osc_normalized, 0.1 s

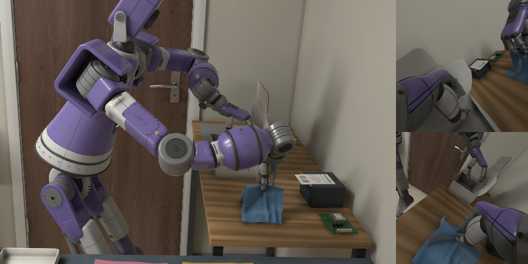R 540 -102 96, -1 0 -100, -16 99 0, 0, tips 14 38 125, 21 49 125, 4 49 126, -13 47 121. L 450 160 143, 25 0 -97, -97 1 -25, 34, tips 15 -22 124, 21 -71 125, 4 -71 125, -13 -72 122. Base. Camera 539 -1510 748, -14 93 -33, 98 17 6

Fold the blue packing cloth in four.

[0.001, -0.006, 0.052, 0.000, 0.000, 0.000, 1.00, 0.000, 0.000, 0.000, 0.000, 0.000, 0.000, 0.000, 0.000, 0.000, 0.000, 0.000, 0.000, 0.000, 0.000, 0.000, 0.000, 0.000, 0.000, 0.30, 0.000, 0.000, 0.000, 0.000, 0.000, 0.000, 0.000, 0.000, 0.000, 0.000, 0.000, 0.000, 0.000, 0.000, 0.000]
